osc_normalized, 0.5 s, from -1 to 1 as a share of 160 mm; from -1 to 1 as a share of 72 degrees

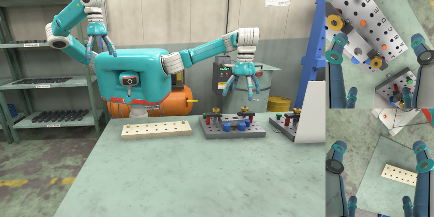R 353 41 319, 0 0 -100, 0 100 0, 126, tips 0 -73 123, 72 0 123, 0 72 123, -72 0 123. L 232 621 153, 0 0 -100, -90 -44 0, 126, tips 0 70 124, 71 0 123, 0 -71 123, -71 0 123. Base. Camera 1062 601 395, -87 -35 -36, -36 93 -4

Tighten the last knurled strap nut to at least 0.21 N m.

[0.000, 0.000, 0.000, 0.000, 0.000, 0.000, -1.00, 0.000, 0.000, 0.000, 0.000, 0.000, 0.000, 0.000, 0.000, 0.000, 0.000, 0.000, 0.000, -0.358, -0.483, 0.134, 0.000, -0.003, -0.007, -1.00, 0.000, 0.014, -0.004, 0.000, 0.000, 0.000, 0.000, 0.000, 0.000, 0.000, 0.000, 0.000, 0.000, 0.000, 0.000]
